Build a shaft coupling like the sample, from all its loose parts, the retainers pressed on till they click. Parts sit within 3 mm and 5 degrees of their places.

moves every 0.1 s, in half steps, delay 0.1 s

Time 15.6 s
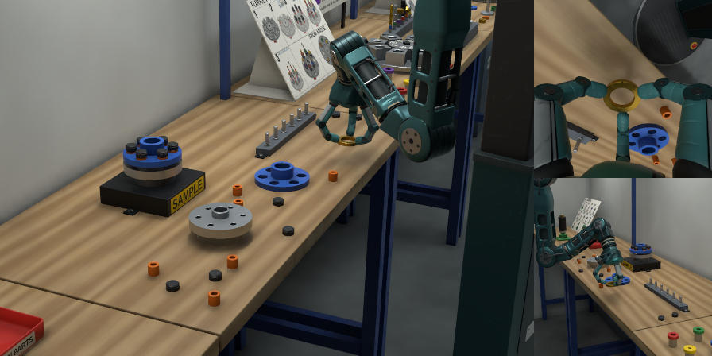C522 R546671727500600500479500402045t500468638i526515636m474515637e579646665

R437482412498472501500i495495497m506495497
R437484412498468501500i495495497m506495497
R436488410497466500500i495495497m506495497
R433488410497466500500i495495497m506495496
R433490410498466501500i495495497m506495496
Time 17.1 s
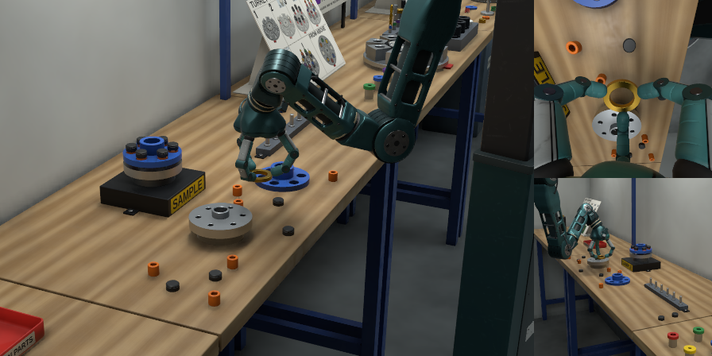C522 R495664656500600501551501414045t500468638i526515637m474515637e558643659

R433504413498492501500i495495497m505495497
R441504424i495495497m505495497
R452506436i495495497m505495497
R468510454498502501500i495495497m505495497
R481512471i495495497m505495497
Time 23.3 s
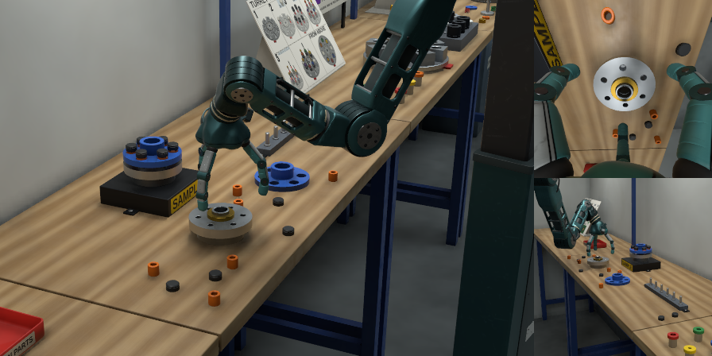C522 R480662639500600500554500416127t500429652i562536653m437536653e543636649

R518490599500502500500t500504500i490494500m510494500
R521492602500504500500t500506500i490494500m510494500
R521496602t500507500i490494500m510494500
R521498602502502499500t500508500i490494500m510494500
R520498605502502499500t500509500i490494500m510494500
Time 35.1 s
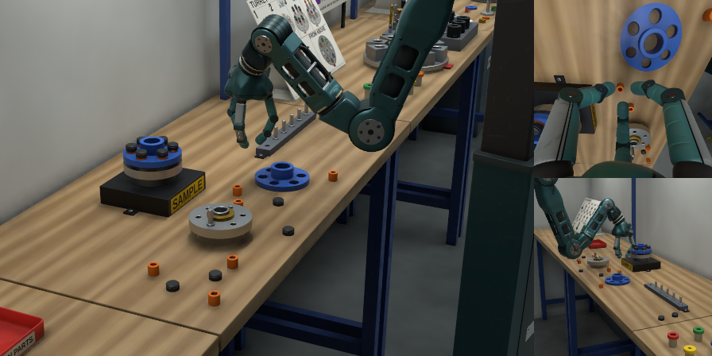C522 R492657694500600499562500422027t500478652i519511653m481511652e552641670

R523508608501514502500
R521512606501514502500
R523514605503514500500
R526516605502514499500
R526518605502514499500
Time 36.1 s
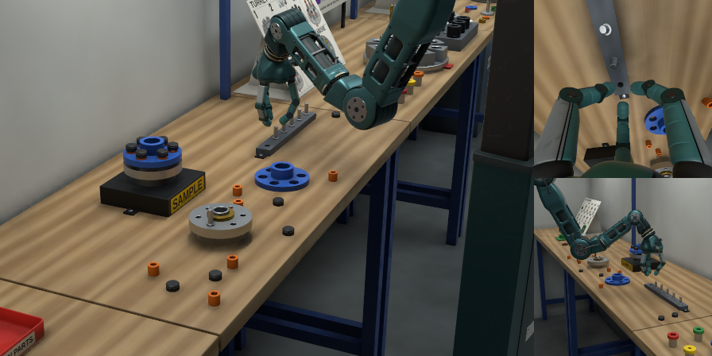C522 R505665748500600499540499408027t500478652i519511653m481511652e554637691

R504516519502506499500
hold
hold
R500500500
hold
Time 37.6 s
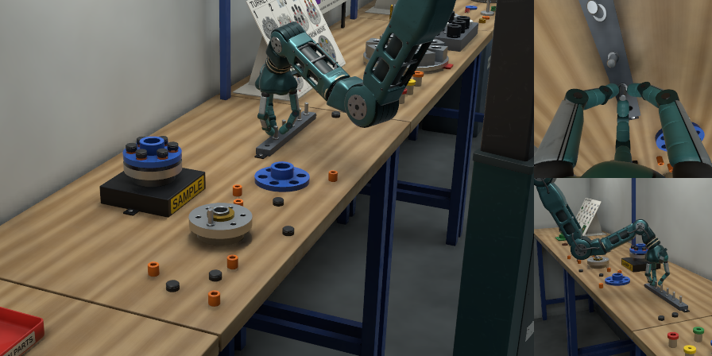C522 R506674755500600500536500407014t500485652i513507653m486508652e555637692

Rt500505500i495497500m504497500
Rt500505500i495497499m504497500
R500498500t500501500i498499499m501500500
R498494501t500505497i492496495m507496496
R498488501t500510494i486492491m513493492
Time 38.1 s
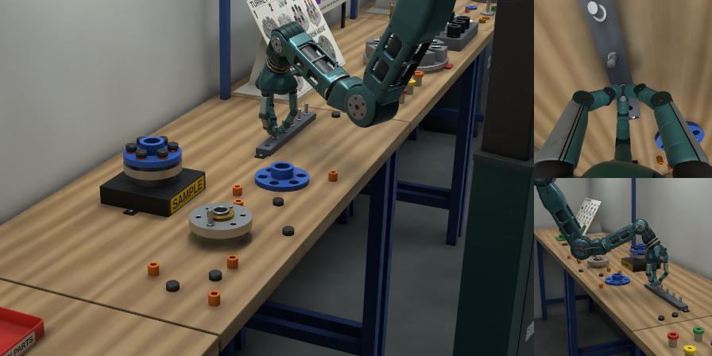C522 R506673755500600500536500407007t500489653i510506653m488507653e554637692

R501480502t500513492i483490488m517490489
R501474502
R500468500i484491490
R499472498
R500484500
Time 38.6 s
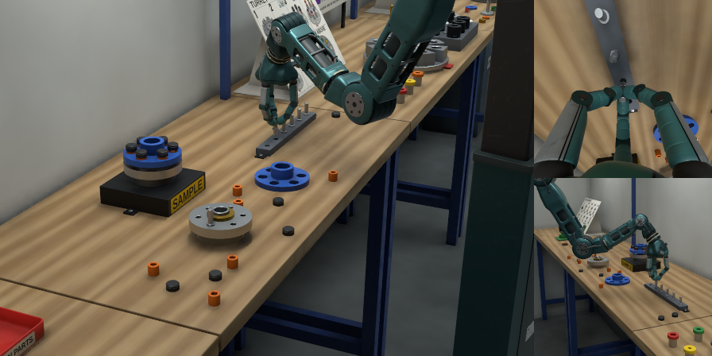C522 R506667755500600500536500407004t500490652i508505652m489506652e553636694

R502496499t500510495i487492492m513492492
Rt500508496i489494493m511493493
Ri489494494
R496494488500498500500
R492482466500494500500
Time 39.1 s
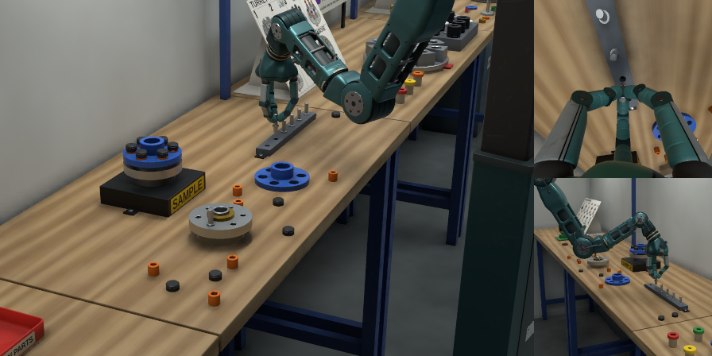C522 R506666755500600500536500407005t500490652i508505652m489506652e553636694

R489476438500492500500
R484474412500488500500
R481476397500486500500t500509495i487493492m513492492
R484478395500486500500t500511494i486492491m514491491
R484482395497486500500t500512494i484491490m516491490
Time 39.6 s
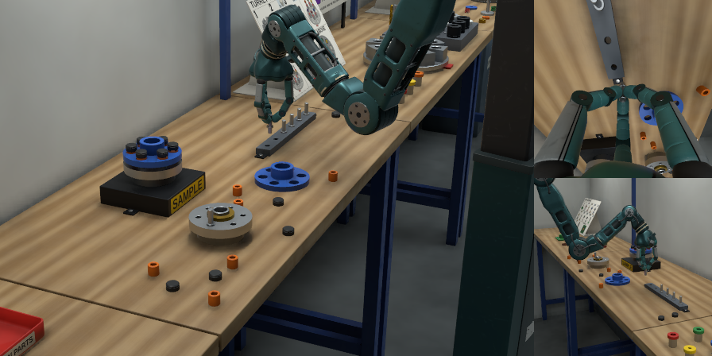C522 R502660735500600501545501411005t500490652i508505652m489506652e553639686

R484484395497486500500
R483484393497486500500
R485486392499488498500
R483486390499488498500
R481486387497486500500
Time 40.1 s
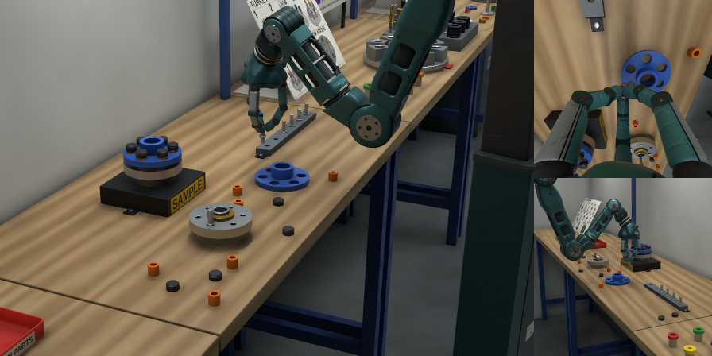C522 R498655706500600501555501417004t500490652i508505652m489506652e555641675

R481488387497486500500
R484490388497486500500
R482492389500486500500
R481496390500486500500
R481500387497486500500t500510495i487493493m513492492
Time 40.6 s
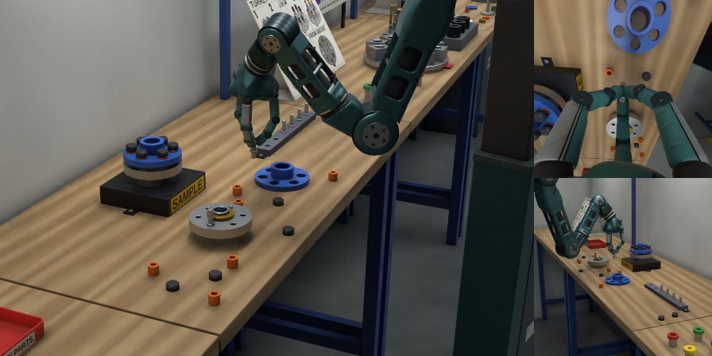C522 R493653677500600501566501425004t500490652i508505652m489506652e553641665

R482500389497486500500t500511494i486492491m515491490
R482498391497486500500t500512493i485492490m516490489
R480500393499486498500t500510495i487493492m513491492
R480506393500486500500t500509495i489494493m512492493
R485514392498486501500t500508496i490494494m511493494
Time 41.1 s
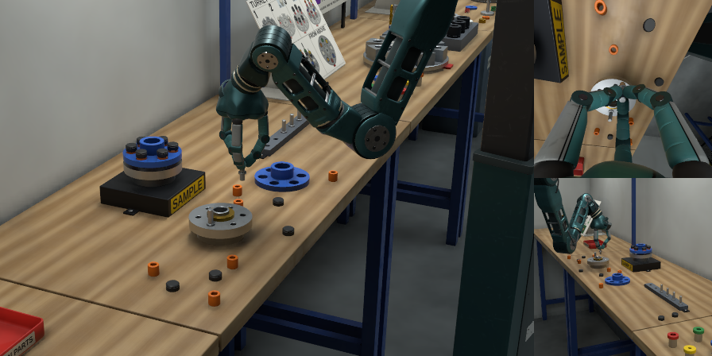C522 R488653647501600501575500434004t500490652i508505652m489506652e548639654

R487522402498488501500t500510495i488493493m513492492
R488528420498486501500t500511494i487492492m514491491
R491532444497488500500t500512493i485492490m516490489
R496532471497490500500m516490489
R497526490m516490490
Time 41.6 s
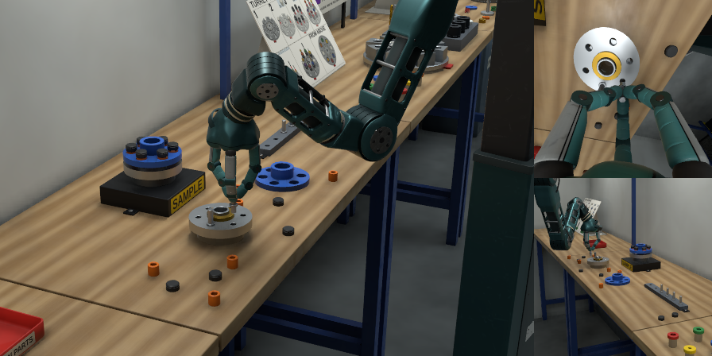C522 R485660626500600500582500443004t500490652i508505652m490506652e547637645

R500516497t500510495i488493493m513491492
R500508500t500508496i490495495m511492494
Rm511492493
Ri490494494m511492493
R501500502m511492493
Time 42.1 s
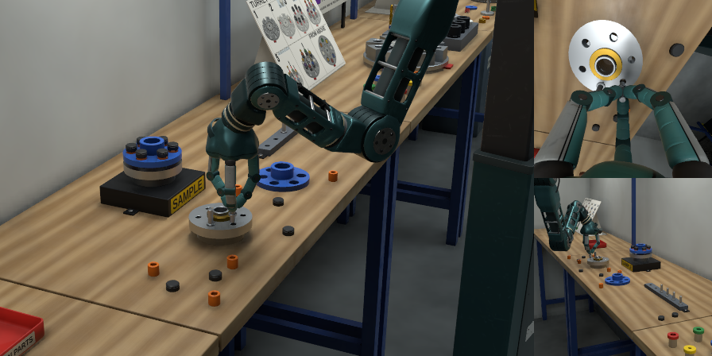C522 R485663625500600500583500444005t500490652i508505652m489506652e548637646

Rm511492493
R501500502m511492493
R501504502m511492493
R501506502m511492493
R500508500m511492493
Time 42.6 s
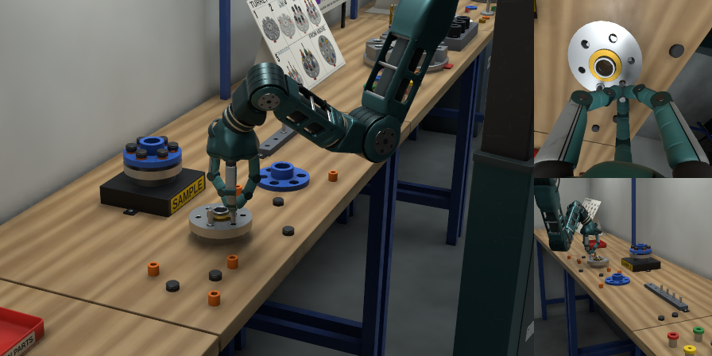C522 R485664626500600500583500444005t500490652i508505652m489506652e549638646

R500508500m511492493
R502510499m511492493
R502508499m511492493
Rm511492493
Rm511492493
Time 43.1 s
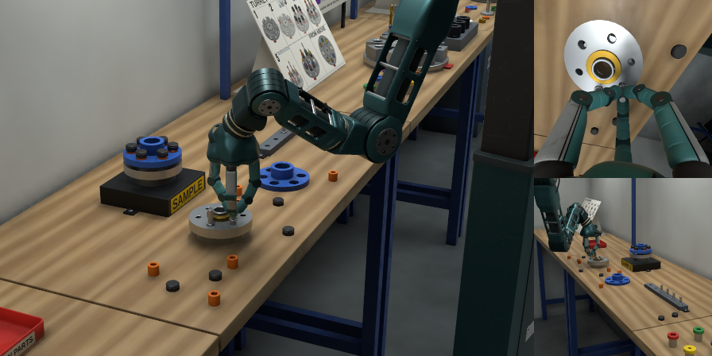C522 R485666625500600500583500444005t500490652i508505652m489506652e550638647

Rm511492493
Rm511491493
R501502502m511491493
R500508503m511491493
R500510503t500504498i495497497m506496497
R500510503t500501500i499500500m501500500
R500506503t500499500i501500500m499500500
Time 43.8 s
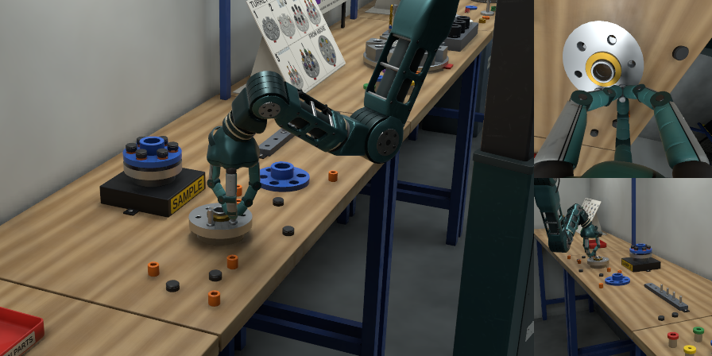C522 R485667626500600500583500444005t500489652i508505652m489506652e550638647

Rt500498500i501501500m499501500
Rt500498499i502501499m498501499
R500500500t500497500i503502500
R500496500t500494500i507504500m494503500
R500492500
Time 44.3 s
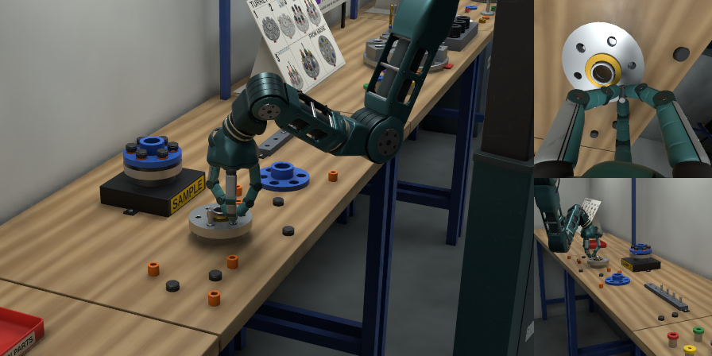C522 R485668626500600500583500444011t500486652i511506652m487508652e550639647

R500484500m496502500
R500474500t500498500m499500500
R499462508t500497500i503502500m499501500
R499450523500504500500t500497500
R499446548500510500500
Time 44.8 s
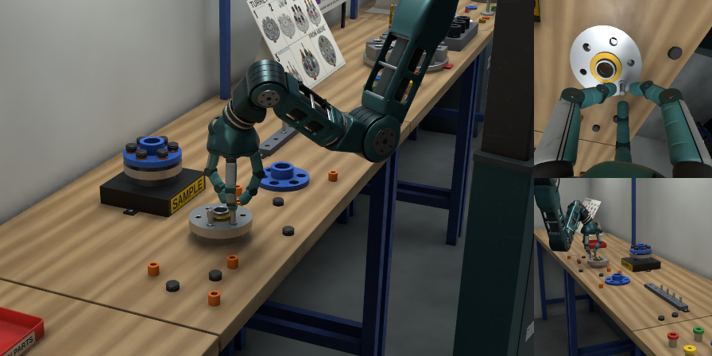C522 R485661627500600500583500444024t500480652i517510652m482510652e549638646

R497450577500512500500
R497460600500514500500
R496472612502514499500
R499484616502514499500
R499490613502514499500
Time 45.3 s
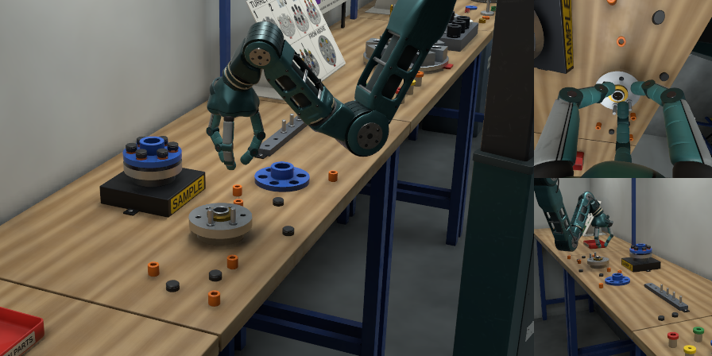C522 R484651648500600499576500435027t500478652i519511652m481511652e544637653

R501494612502514499500
R505496611501514502500
R509500613501514502500
R513504615502514499500
R516506615502514499500
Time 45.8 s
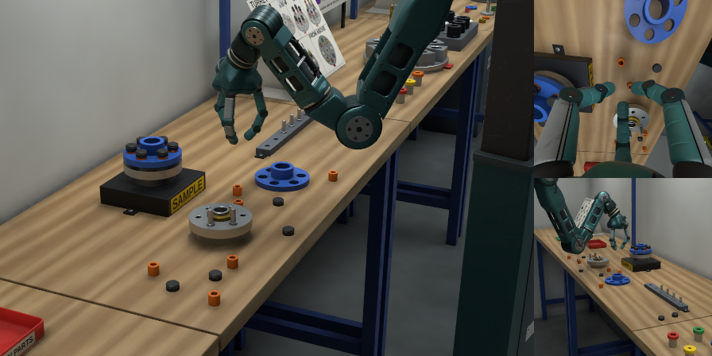C522 R486649681500600499566500425027t500478652i519511652m481511652e544638665

R517510614501514502500
R519512613501514502500
R522514611502514499500
R525514608502514499500
R529516606503514500500
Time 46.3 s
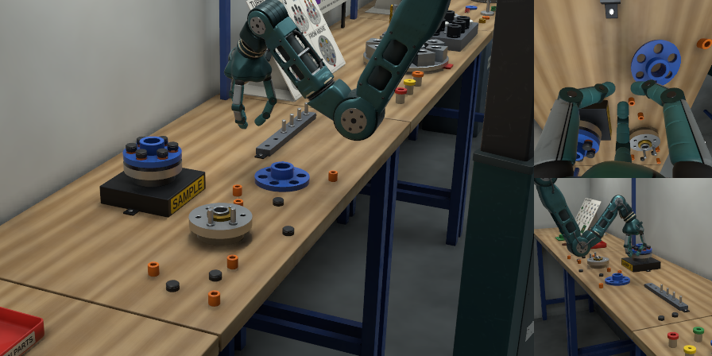C522 R491652711500600499556499417027t500478652i519511652m481511652e547638677

R530516607501514502500
R530516607501514502500
R531518606503516500500
R535520604503516500500
R536522603500514500500
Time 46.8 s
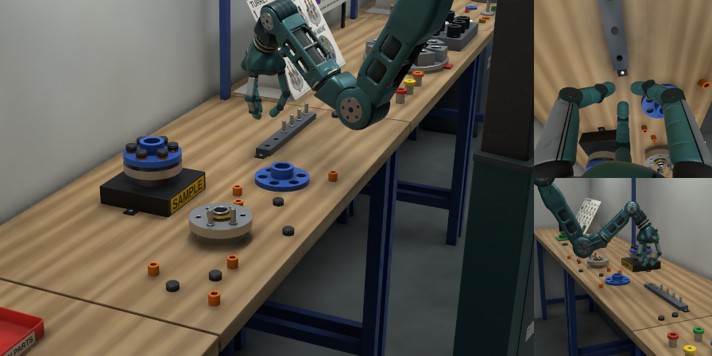C522 R499657739500600500544500410027t500478652i519511653m481511652e549637688

R537524604500514500500
R537528594503514500500
R534530579503514500500
R527528557503512500500
R519526536503510500500
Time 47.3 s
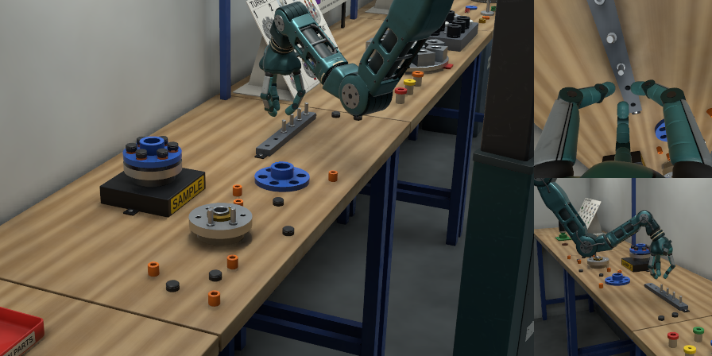C522 R509664763500600499532499405027t500478652i519511653m481511652e552634699

R510520517
R504510505
hold
hold
hold
hold
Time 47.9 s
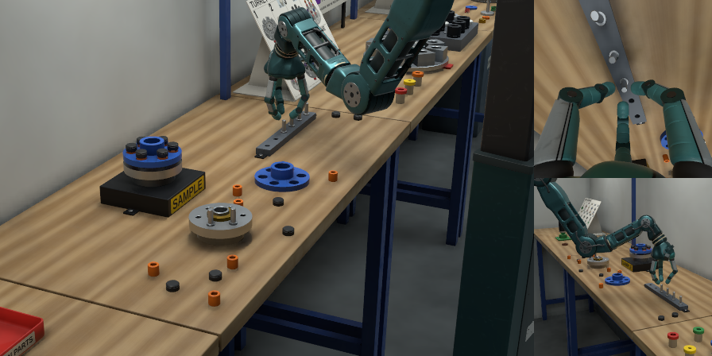C522 R511668767500600500529500404027t500478652i519511653m481511652e553633700

R500510500
R502520499
R503524498
R502522499t500502500i498499500m502499500
R500516500t500504500i496497500m504498500
R500510500t500504500
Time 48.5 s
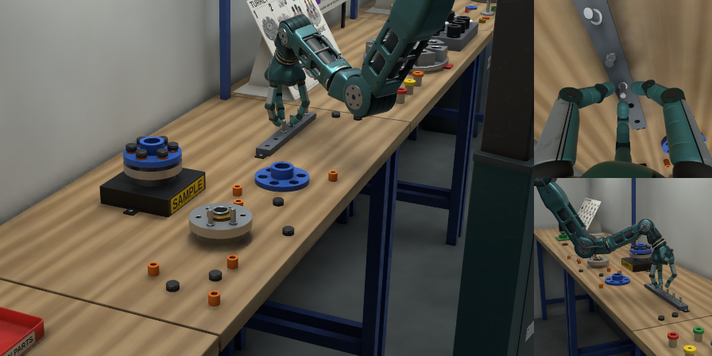C522 R512672767500600500529500404026t500479652i519511652m481511652e554634699

R502506499t500504500i495497500m504497500
Rt500504500i495497500m504497500
Rt500504500i495497500m504497500
Rt500504500i495497500m505497500
Rt500504500i495497500m505497500
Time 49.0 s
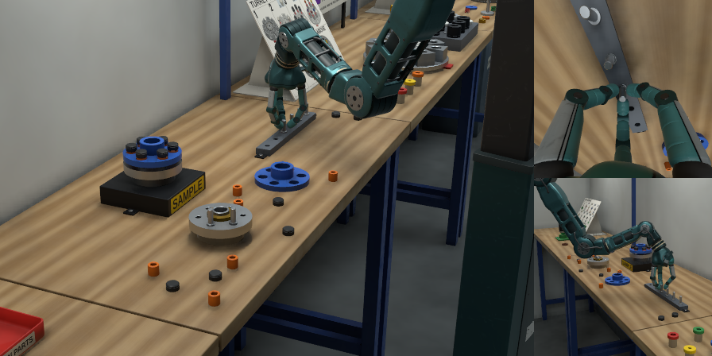C522 R512674767500600500529500404012t500485652i512507653m487507653e555635699

Rt500504501i495497500m505497500
R499496498t500501500i498499499m502499499
R499492498t500505497i492495495m508495495
R497486500t500510493i486492490m514492490
R500478500t500513492i483490488m517490488
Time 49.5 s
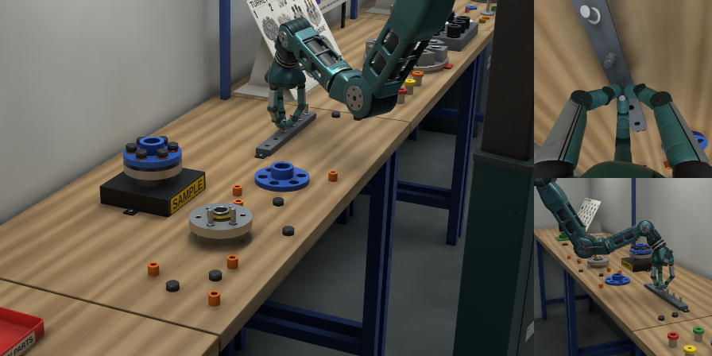C522 R512673766500600500529500404006t500488653i509505653m490506653e554635699

R500470500
R500468500t500511494m516491490
R499478498i485491490
hold
hold
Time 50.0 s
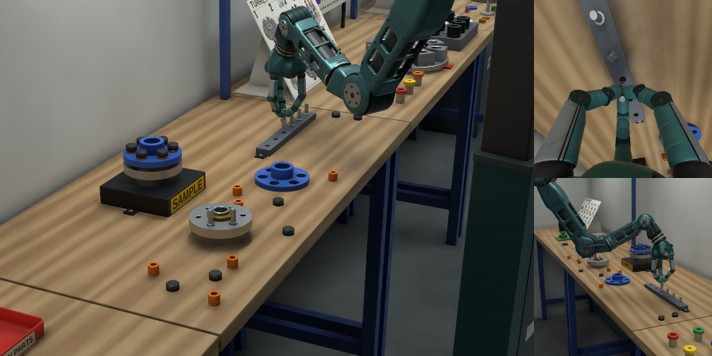C522 R511666766500600500529501404004t500489652i508505652m491505652e553634700

hold
R495488479500498500500
R487476455500494500500
R478474427499490498500
R474478407499486498500
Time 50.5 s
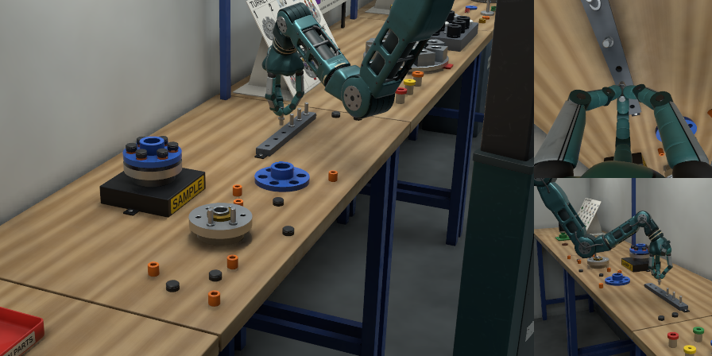C522 R510664762500600500531501405004t500489652i508505652m491505652e553634698

R469480398500486500500
R467482398498486501500
R467484398497486500500
R467484398499486498500
R467484395499486498500
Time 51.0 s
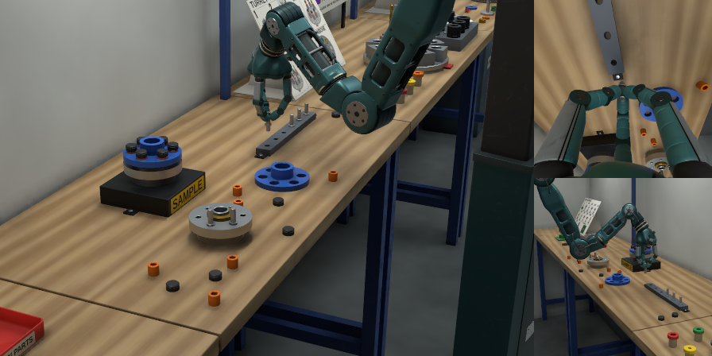C522 R501658733500600500544500410004t500489652i508505652m491505652e552638686

R467484395497484500500
R465486396498484501500
R467488398500486500500
R465490396497486500500
R467490395497486500500
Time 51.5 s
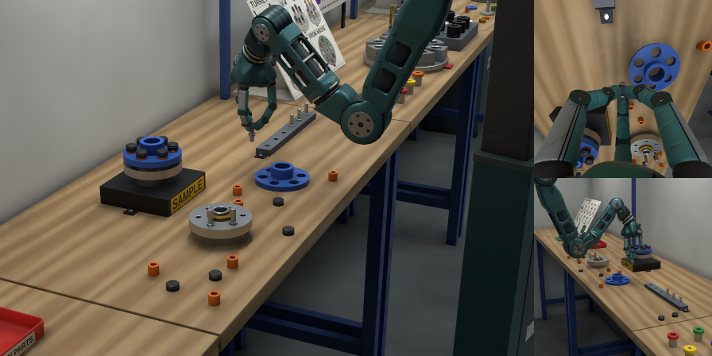C522 R492654706500600501556501417004t500489652i508505652m491505652e550640676

R467490395498486501500
R470492395500486500500
R471494397499486498500
R469496398497486500500
R467498398498486501500
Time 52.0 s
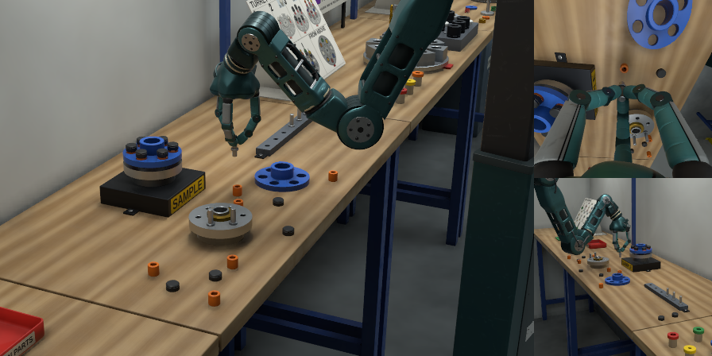C522 R483652678500600501566500425004t500488652i508505652m491505652e545639666

R465498396500486500500
R465500396500486500500
R469504398497486500500
R471510400497484500500
R469516404498484501500i485491490m515490490
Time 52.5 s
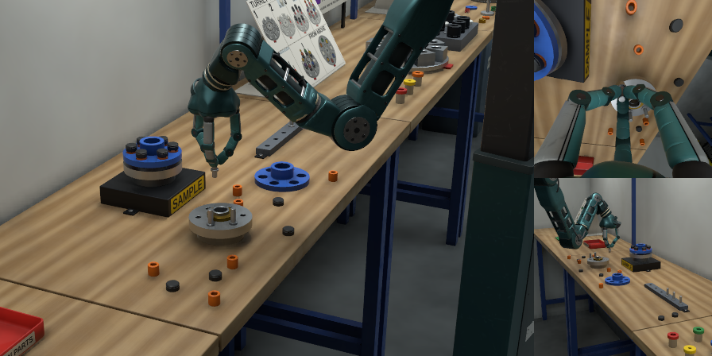C522 R475653650501600500575500434004t500488652i508505652m491505652e539635654

R472526419498486501500m515490490
R476534438498488501500t500512494m515490490
R484534462498490501500m515490490
R493530480498492501500m515490490
R500522493m515490490
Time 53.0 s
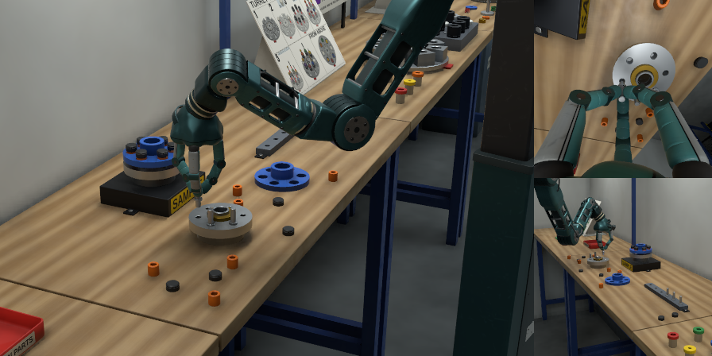C522 R468661633501600500582500443004t500488652i508504652m491505652e537632647

R502514499i486491490m515489490
R500506500i486491490m515489490
R500502500500498500500i486491490m515489490
Ri486491491m515489490
Ri486491491m515489490
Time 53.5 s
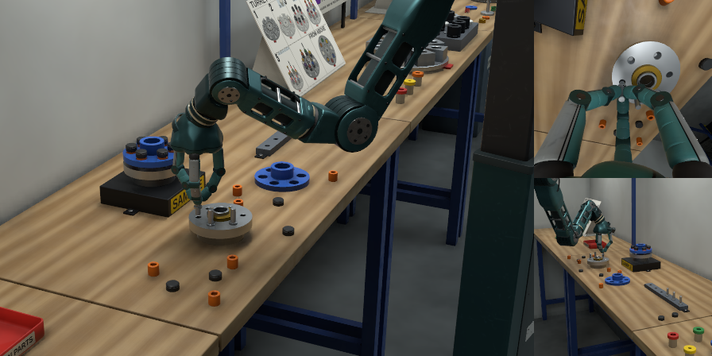C522 R468663633500600500583500445004t500488652i508504652m491505652e538633647

Ri486491491m515489490
R502502499i486491491m515489490
R502506499i486491491m515489490
R502508499i486491491m515489490
R500510500i486491491m515489490
R499510498i486491491m515489490
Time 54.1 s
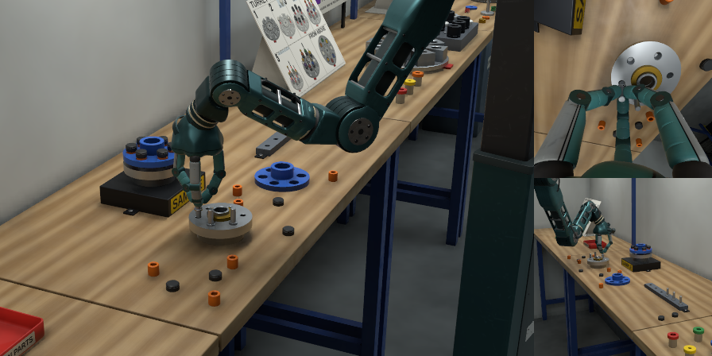C522 R469665632500600500583500445004t500488652i508504652m491505652e539633647

R500508500i486491491m515489490
R500504500i486491491m515489490
R500502500i486490491m515489490
Ri486490491m515489490
Ri486490491m515489490
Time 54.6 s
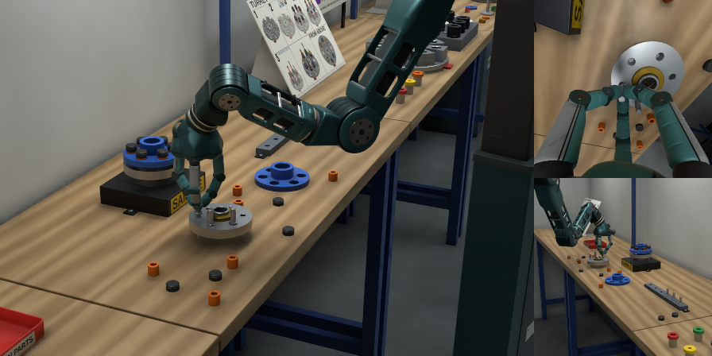C522 R468666632500600500583500445004t500488652i508505652m491505652e539633647

R500502500i486490491m515489490
R501506502i486490491m515489490
R503512500t500509495i489493493m511491492
R502512499t500503499i496497498m504497498
R502508499t500499500i501500500m499500500
Rt500499500i501501500m499501500
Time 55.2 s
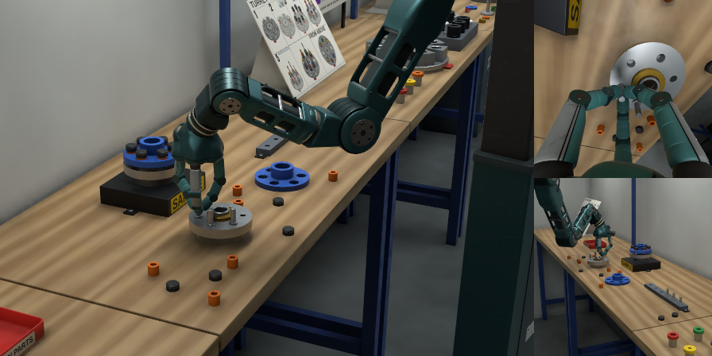C522 R469668632500600500583500445005t500488652i508505652m491505652e540634648

Rt500498500i502501500m498501500
R499502498t500498500i502501500m498501500
R497498500t500494500i506504500m494503500
R497494500t500494500i507504500
R500488500
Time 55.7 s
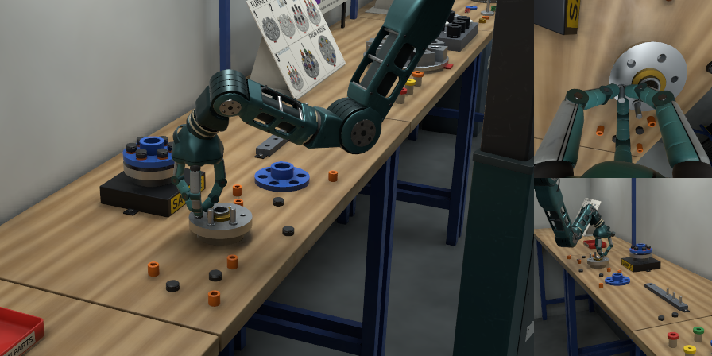C522 R469668632500600500584500445012t500484652i511506652m487507653e540634648

R502478499t500499500
R501468502t500498500i503502500m497502500
R506458518500504500500
R511452539500508500500i502501500
R522456566500512500500
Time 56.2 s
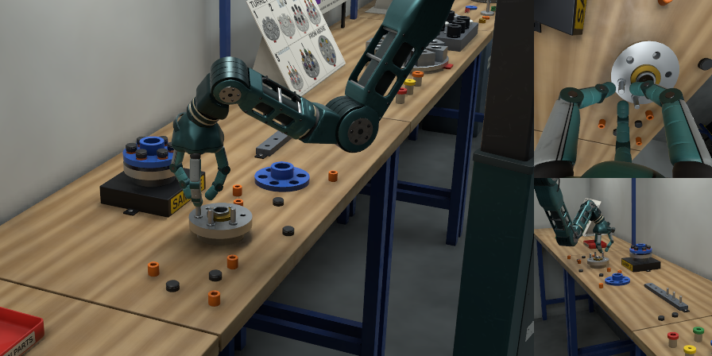C522 R469662633500600500583500444025t500479652i518510652m482510652e538633647

R528464589500514500500
R531476602502516499500
R530484605502516499500
R532490603502514499500
R533492602502514499500
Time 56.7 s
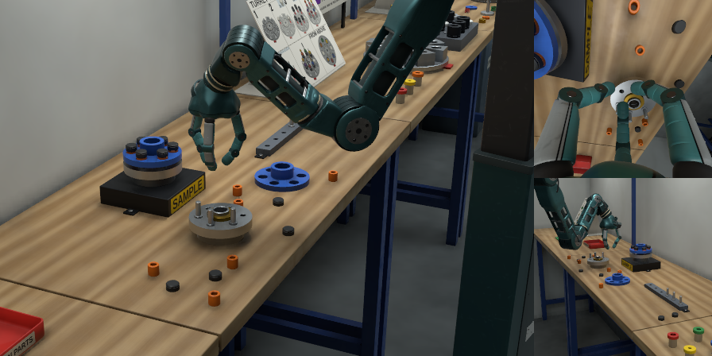C522 R476653656500600500575500434027t500478652i519511652m481511653e541636656

R535496604500514500500
R535500604500516500500
R535502604502516499500
R535502604502514499500
R536502605502514499500
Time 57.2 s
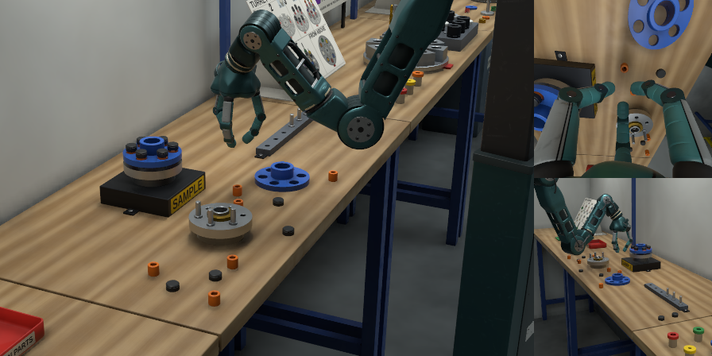C522 R485652684500600499565500424027t500478652i519511652m481511653e546639667

R533504605502514499500
R533506605502516499500
R532506603500516500500
R533508605501514502500
R533510605503514500500
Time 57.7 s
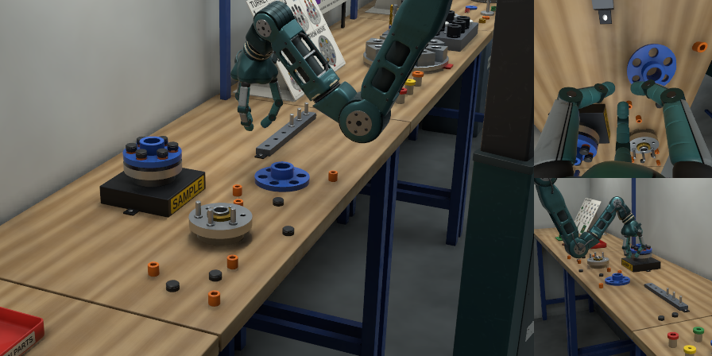C522 R495654711500600499554499416027t500478652i519511652m481511653e550639678

R534510607502516499500
R534508607502516499500
R535510604501514502500
R535514601501514502500
R537516600503516500500
